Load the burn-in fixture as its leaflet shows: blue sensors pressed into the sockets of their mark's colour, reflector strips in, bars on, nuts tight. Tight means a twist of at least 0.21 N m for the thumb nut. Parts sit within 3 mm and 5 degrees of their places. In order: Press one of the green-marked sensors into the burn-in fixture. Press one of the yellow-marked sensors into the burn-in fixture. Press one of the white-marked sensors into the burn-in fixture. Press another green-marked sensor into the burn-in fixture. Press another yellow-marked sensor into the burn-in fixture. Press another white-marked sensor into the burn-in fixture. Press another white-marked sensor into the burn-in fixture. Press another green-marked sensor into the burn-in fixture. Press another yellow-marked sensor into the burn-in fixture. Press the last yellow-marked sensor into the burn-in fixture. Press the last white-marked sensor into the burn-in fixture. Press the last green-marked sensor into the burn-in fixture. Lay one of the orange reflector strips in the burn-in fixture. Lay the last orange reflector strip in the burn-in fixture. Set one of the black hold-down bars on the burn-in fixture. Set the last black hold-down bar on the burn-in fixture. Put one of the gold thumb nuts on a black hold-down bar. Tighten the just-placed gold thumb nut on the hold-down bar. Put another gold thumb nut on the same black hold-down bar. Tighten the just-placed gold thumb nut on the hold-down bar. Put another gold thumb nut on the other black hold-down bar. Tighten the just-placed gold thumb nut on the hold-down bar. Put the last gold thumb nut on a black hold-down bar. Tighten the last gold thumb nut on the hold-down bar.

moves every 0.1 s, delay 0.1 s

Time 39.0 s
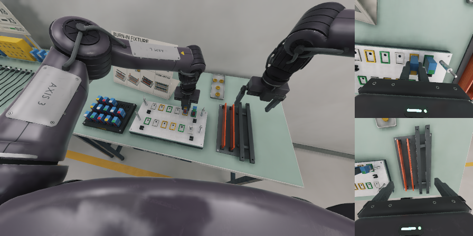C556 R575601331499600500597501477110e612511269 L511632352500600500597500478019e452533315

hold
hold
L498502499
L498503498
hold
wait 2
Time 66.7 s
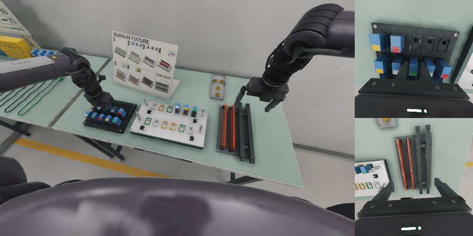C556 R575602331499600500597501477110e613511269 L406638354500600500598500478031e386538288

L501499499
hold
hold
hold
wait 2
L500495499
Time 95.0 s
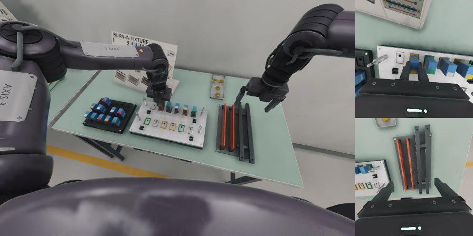C556 R575602331499600500597501477110e612512269 L477633359496600508598506479019e424534313

L494504499
L494504500
L495504500
L496504500
hold
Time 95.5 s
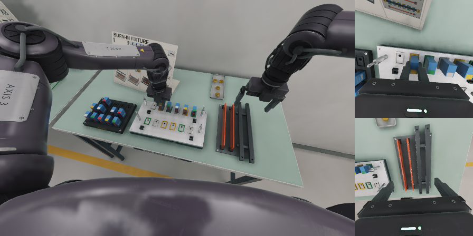C556 R575602332499600500597501477110e612512270 L477633360495600507598506479019e425535314

L497503500
L497503499
L498503498
hold
L499503497
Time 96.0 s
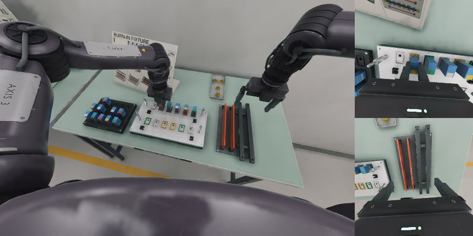C556 R575602332499600500597501477110e612512270 L478633360495600507598507479019e426535314

L499503496
L498503495
hold
L498503494
L498503493
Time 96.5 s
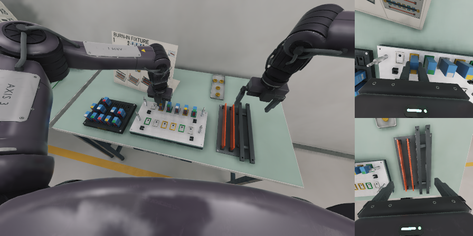C556 R575602331499600500597501477110e612512269 L478633359494599508598507479019e426534313

L497503492
L496503493
L495503493
L495504495500499503500
L495503496501500504500
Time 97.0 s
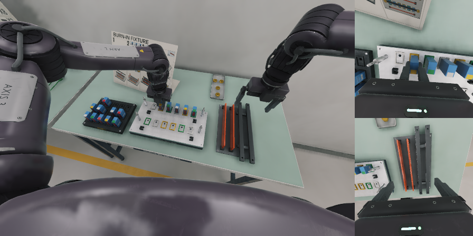C556 R575602331499600500597501477110e612512269 L477633359494599510597508479019e425534313

L496501498500501503500
L496500499499501502500
hold
hold
hold
L496500499499500501500
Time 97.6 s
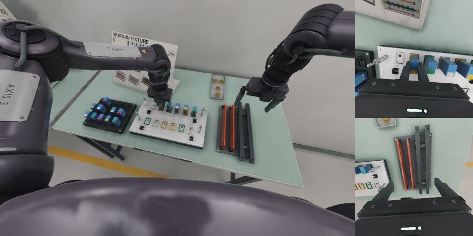C556 R575602331499600500597501477110e612512269 L477633359493599510597509478019e426534313

L495499499498500500500
L495499499497500500500
L495499499497500500500
L495499499497500499500
L495499499496500498500
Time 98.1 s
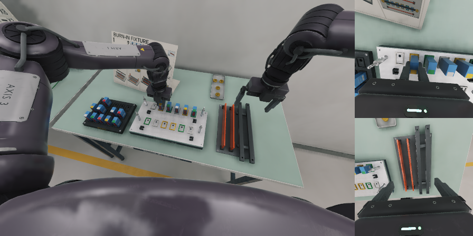C556 R575602331499600500597501477110e612512269 L477633359496600505597505477019e426535313

L495499499496500499500
L496500499497500500500
L496500499498500500500
hold
L497500499499499501500
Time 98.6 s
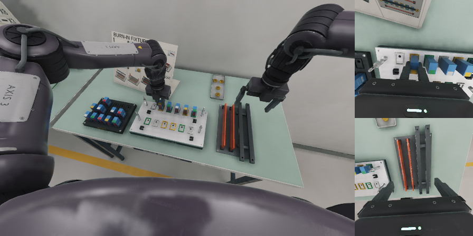C556 R575602331499600500597501477110e612512269 L477633360500600500597500476019e425536313

hold
hold
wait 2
L497502499
L497504499
L497507498
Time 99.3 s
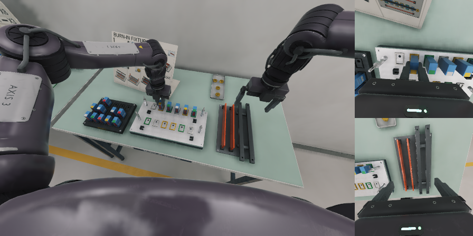C556 R575602331499600500597501477110e612512270 L477633360499600499597500477019e426536314

L497509499
L497509499
L497508499
L497510499
hold
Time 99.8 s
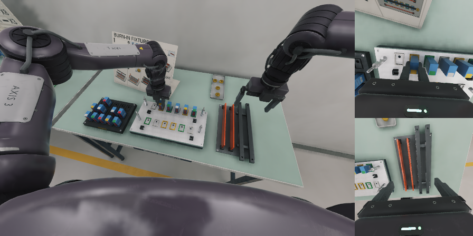C556 R575602332499600500597501477110e612512270 L477634361499600500597500477019e426537315

L497511499
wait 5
L497508499
L497505499
L497502498
L497500498
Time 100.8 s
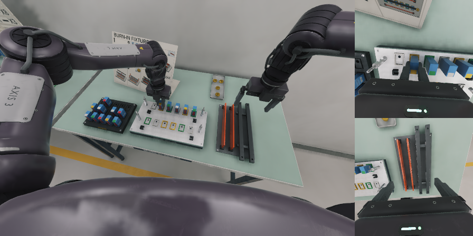C556 R575602332499600500597501477110e612512271 L477634361499600500597500477019e426537315

L497499498
hold
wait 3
L497499498500500501514
L497499498500500501512
hold
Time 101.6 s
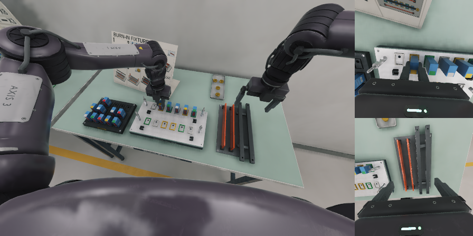C556 R575602331499600500597501477110e612512269 L477633360499600500597500476019e426536313

hold
hold
hold
hold
hold
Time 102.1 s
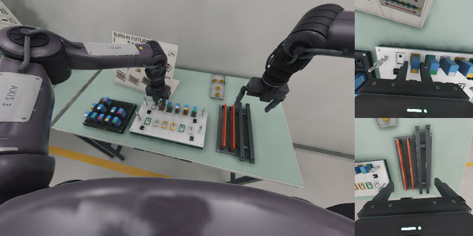C556 R575602331499600500597501477110e612512269 L477633360499600499597501477031e426536314

L499496499
L499492499
L500485499
L499479499
L496473499
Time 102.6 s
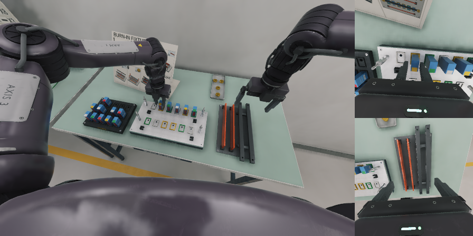C556 R575602331499600500597501477110e612512269 L477630360499600500597501477031e426535313

L490469499500500499500e495479494
L476472496e486475489
L463478494e475483486
L455488492e469493486
L451497492e468498485
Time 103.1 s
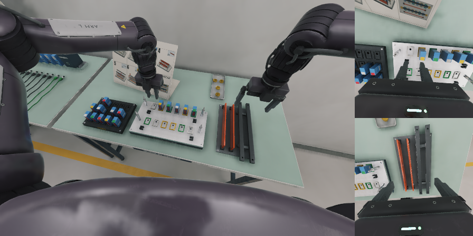C556 R575602331499600500597501477110e612512269 L467615359499600500597501477031e417524308

L450501493e470501484
L451500493e471502482
L452499492e473502482
L453499492e475503481
L454500492500499500500e478504481
